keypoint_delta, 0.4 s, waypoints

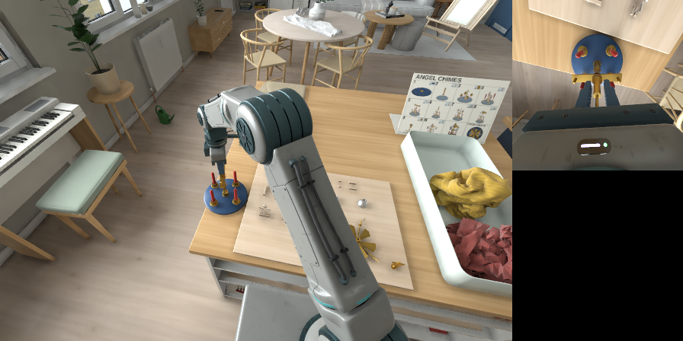R -125 607 557, 0 100 0, 15 0 -99, 22. Base. Head 10 48. Camera 782, 0 74 67, 100 0 0

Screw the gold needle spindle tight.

R500500501470500479530501519
